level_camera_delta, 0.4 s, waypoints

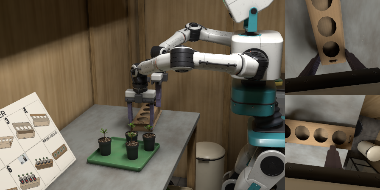R 63 625 1799, -1 100 0, 23 1 97, 0. L -22 659 1608, 0 100 0, 97 0 -23, 83. Base. Camera 681, -1 30 95, 100 3 0

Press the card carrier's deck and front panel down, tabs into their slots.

R501506501500500499501 L500501500499501499517 B500500500
